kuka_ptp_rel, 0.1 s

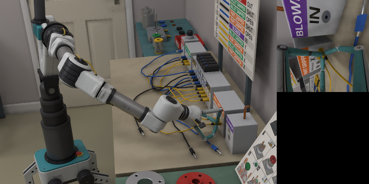R joints 78 100 -106 70 7 31 -68, 540 -797 40, 85 2 -53, -46 52 -72, 9, tips 0 -6 161, 10 6 165, -13 6 166. Torso joints 251. Base. Camera -253 -1905 877, 33 83 -45, 91 -40 -6

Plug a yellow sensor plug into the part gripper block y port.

PTP_REL {A1 -0.04, A2 -0.24, A3 0.05, A4 -0.28, A5 -0.01, A6 0.05, A7 0.09}
GRIP(0.6)
SET_thumb({thumb_x 0.0, thumb_y -0.2, thumb_z 0.9})
SET_index({index_x -1.0, index_y -0.1, index_z -0.9})
SET_middle({middle_x 1.1, middle_y -0.1, middle_z -0.6})
